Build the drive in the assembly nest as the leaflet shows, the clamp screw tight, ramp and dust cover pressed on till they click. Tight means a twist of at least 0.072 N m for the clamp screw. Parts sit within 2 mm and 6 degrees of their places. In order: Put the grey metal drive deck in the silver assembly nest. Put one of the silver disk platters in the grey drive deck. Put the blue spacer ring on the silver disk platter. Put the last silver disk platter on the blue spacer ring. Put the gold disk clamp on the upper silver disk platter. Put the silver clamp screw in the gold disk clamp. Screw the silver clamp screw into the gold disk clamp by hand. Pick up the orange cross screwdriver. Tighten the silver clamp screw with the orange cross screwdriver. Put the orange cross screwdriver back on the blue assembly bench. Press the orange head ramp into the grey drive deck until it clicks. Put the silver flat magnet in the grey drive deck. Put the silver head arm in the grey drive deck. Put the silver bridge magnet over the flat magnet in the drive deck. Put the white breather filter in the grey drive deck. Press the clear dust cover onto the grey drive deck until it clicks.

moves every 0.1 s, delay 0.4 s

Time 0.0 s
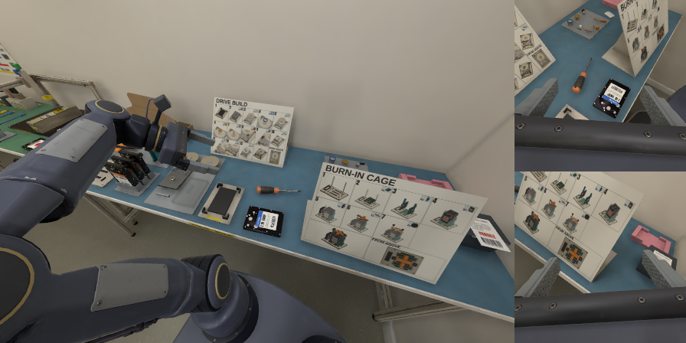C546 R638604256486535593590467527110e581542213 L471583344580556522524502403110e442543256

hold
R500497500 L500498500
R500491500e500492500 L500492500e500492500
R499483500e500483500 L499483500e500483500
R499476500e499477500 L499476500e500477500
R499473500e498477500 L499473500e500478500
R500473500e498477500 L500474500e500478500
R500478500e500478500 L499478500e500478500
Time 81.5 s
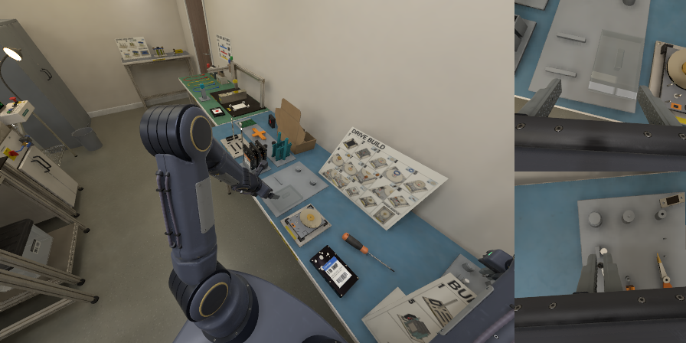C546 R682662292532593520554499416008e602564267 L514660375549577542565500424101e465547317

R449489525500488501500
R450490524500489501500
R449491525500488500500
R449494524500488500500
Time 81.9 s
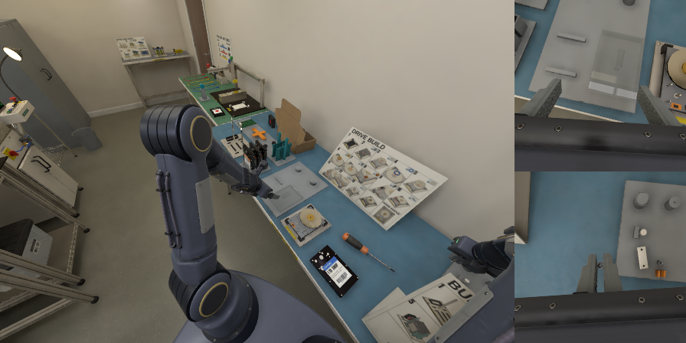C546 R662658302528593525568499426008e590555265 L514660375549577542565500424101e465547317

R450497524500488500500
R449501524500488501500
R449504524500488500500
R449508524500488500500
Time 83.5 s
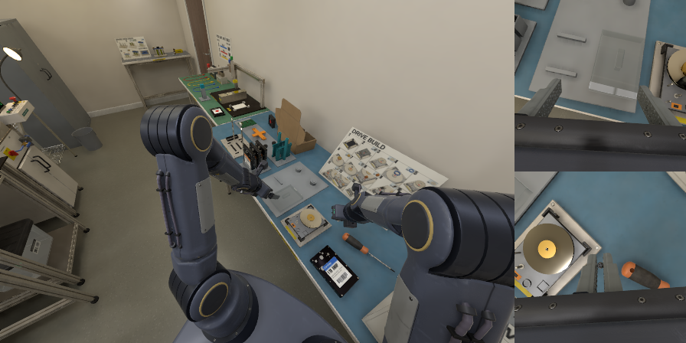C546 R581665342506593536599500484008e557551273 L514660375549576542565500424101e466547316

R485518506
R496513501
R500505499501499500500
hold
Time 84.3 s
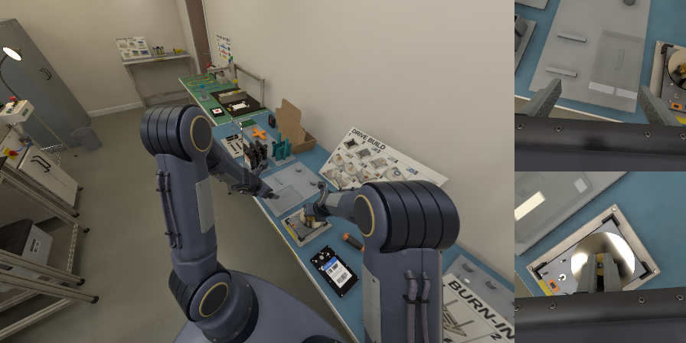C546 R560675352499593538600500502008e549559283 L514660375549576542565500424101e466547316

hold
R501499498
hold
R501500498
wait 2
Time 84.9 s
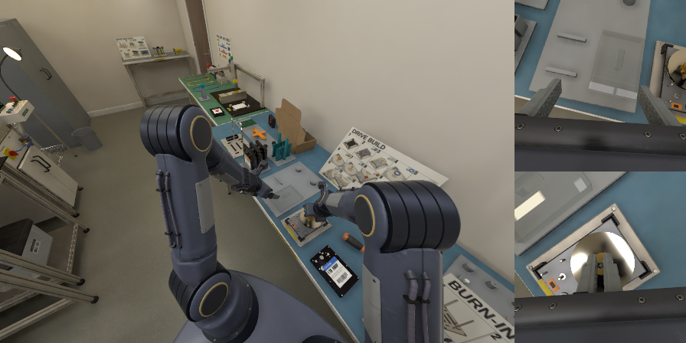C546 R560675352499593537600500501008e549559283 L514660375549576542565500424101e466547316

hold
R501498499
hold
R501499499
R501501499
R501503499
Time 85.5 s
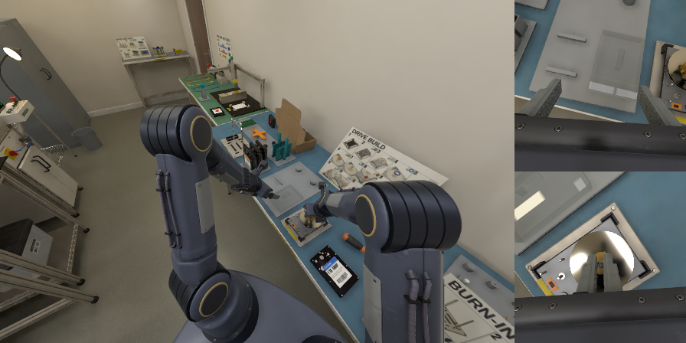C546 R560676352499593537600500501008e550559283 L514660375549576542565500424101e466547316

R500504499
R500505499
R500506498
R500507498
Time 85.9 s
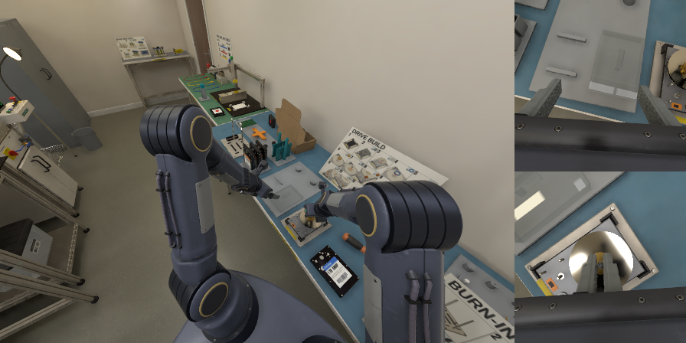C546 R560676352499593537600500501008e550559284 L514660375549576542565500424101e466547316

hold
hold
hold
R500498499
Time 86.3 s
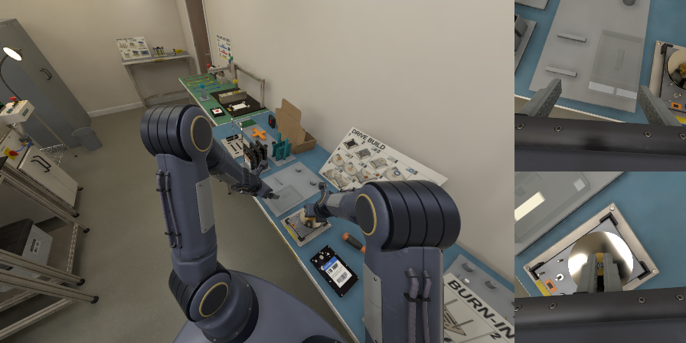C546 R561676353500593538600500501008e551559284 L514660376549576542565500424101e466547317

R500493499
hold
R500494499
hold
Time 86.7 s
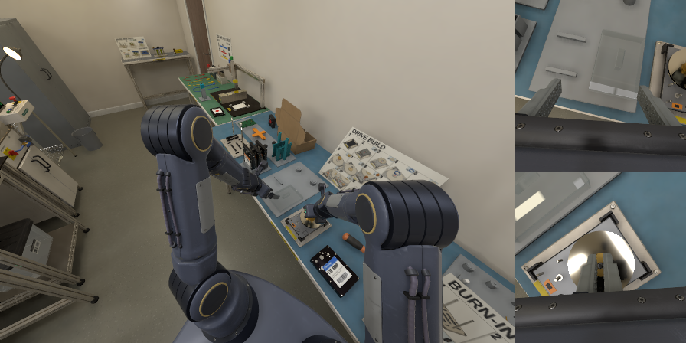C546 R560677352499593537600500501008e551560285 L514660375549576542565500424101e466547317

hold
R500500498
R500501498
R500502498
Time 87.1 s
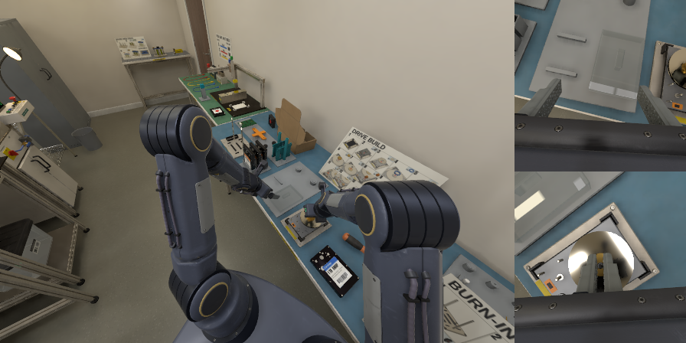C546 R560676352500593537600500501008e550559284 L514660375549576542565500424101e466547316

hold
R500502499
R500503499
hold
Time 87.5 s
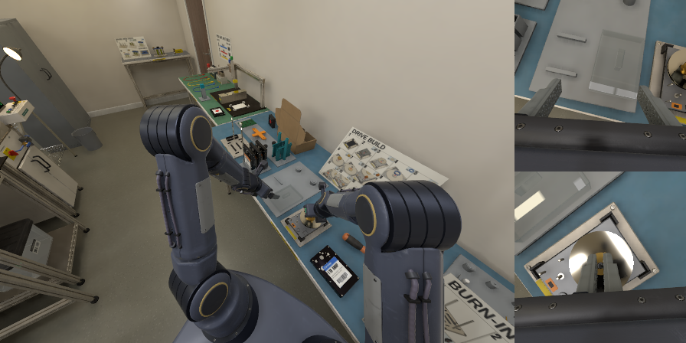C546 R560676352500593537600500501008e550559284 L514660375549576542565500424101e466547316

hold
hold
hold
R500500499
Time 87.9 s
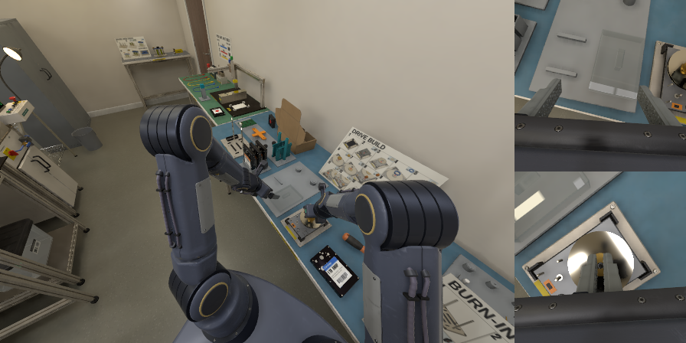C546 R560677352500593537600500501008e550560284 L514660375549576542565500424101e466547316

R500501498
R500502498
hold
hold
R500502498500500500514
R500502498500500500510
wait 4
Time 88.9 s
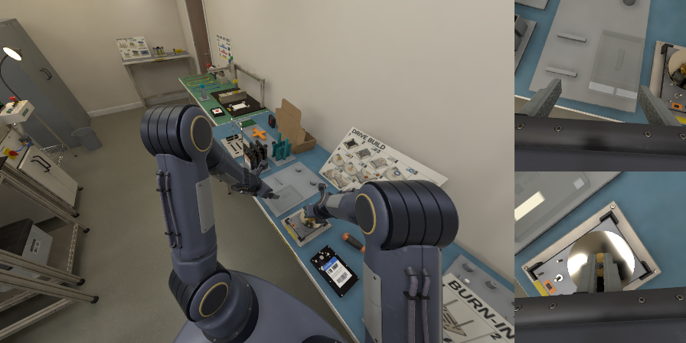C546 R560677352500593538600500501008e551560285 L514660375549576542565500424101e466547317

R501499500496500500500
R500497502490500500500
R499497502484500500500
R500498498482500499500
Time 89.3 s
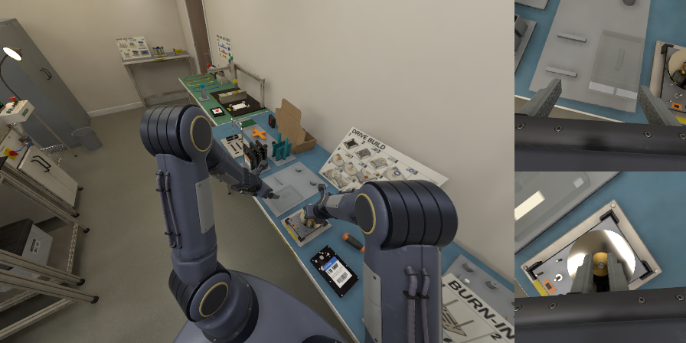C546 R560678352499593537600500501018e551560285 L514660375549576542565500424101e466547316

R501500494482500499500
R501501493483500500500
R501500494486500500500
hold
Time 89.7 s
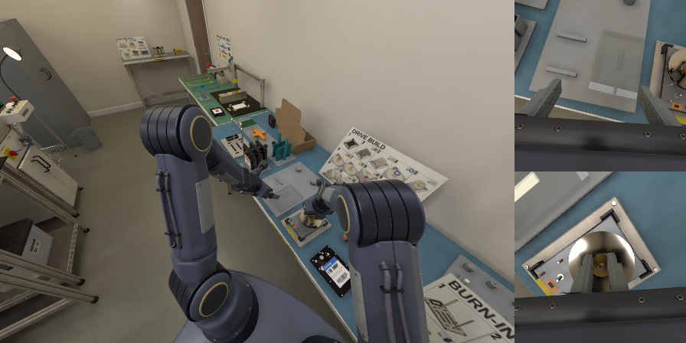C546 R560677353499598522600500501018e545563287 L514660375549576542565500424101e466547316

hold
R500500498500500500500
hold
hold
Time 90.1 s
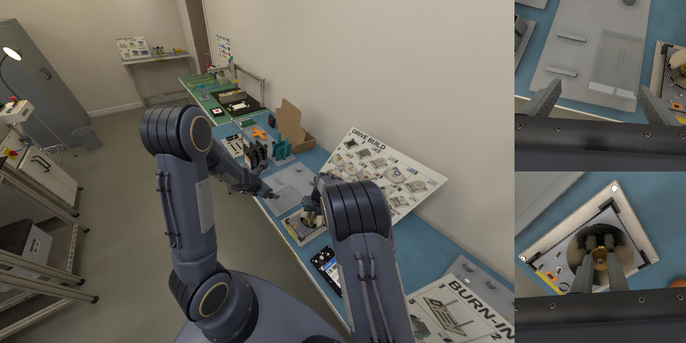C546 R560678351500600500600500501018e541569292 L514660375549576542565500424101e466547316

R501500499
R501500499500500500482
hold
hold
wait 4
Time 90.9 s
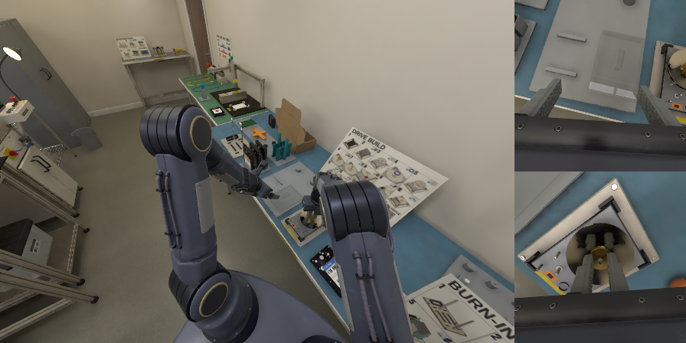C546 R560678351500600500600500501018e541570292 L514660375549576542565500424101e466547316

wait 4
R501499498500502500500
R501500498500510500500e492504501
R501500498500517500514e483508501
R501499498500514500507
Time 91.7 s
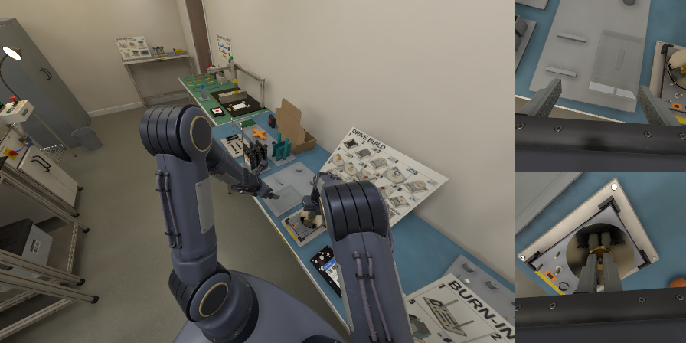C546 R560678351500600500600500501008e541570292 L514660375549576542565500424101e466547316

hold
hold
R500499499
hold
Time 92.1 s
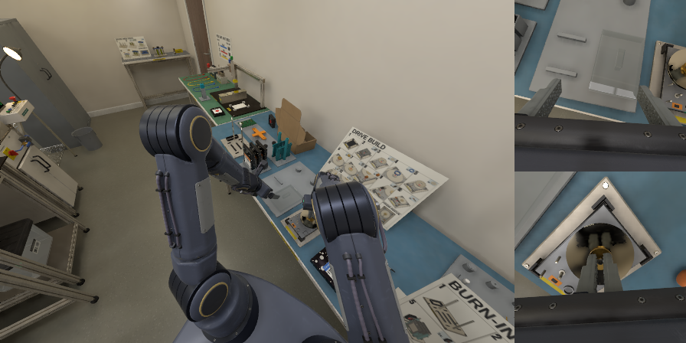C546 R561678350500600500599500486008e537571293 L514659375549576542565500424101e466547316

R500500499501496500500
R500500499500478500500
R500499499500458500500
R500499499500447500500
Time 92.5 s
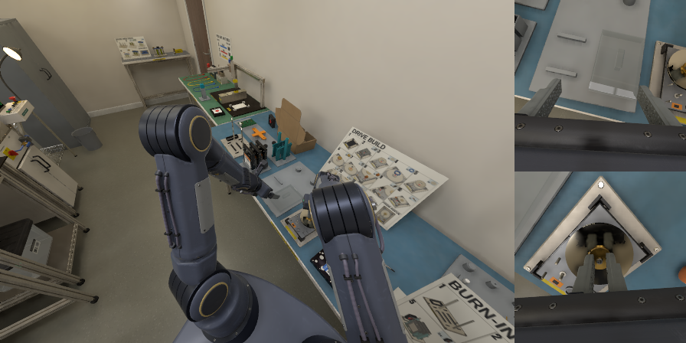C546 R561678350500600500599500484015e536572293 L514659375549576542565500424101e465547316

R501499498500445500500
R501499498500445500500
R500499499500445500500
R500499499500444500500
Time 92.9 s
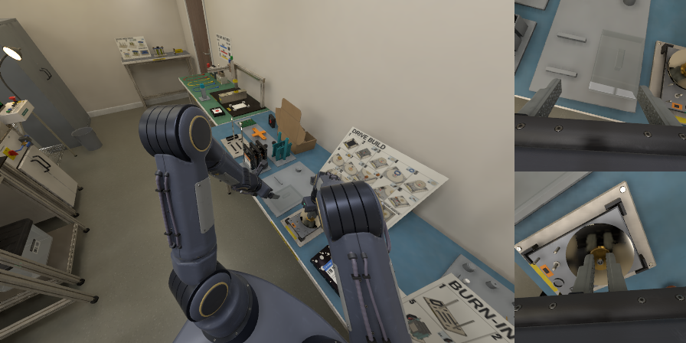C546 R560678351500600500597500524015e539571293 L514659375549576542565500424101e466547316

R500499499500444501500
R501499499500444501500
R501499499500445500500
R500499499500444500500
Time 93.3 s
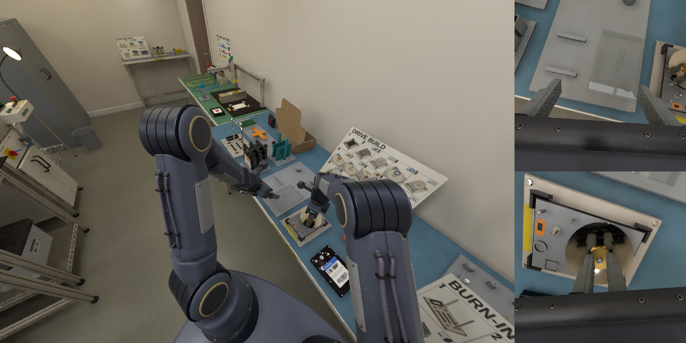C546 R560678350501600500552500585015e547568292 L514659375549576542565500424101e465547316

R500500498500445500500
R500499498500445500500
R500499498500445500500
R500500499500444500500
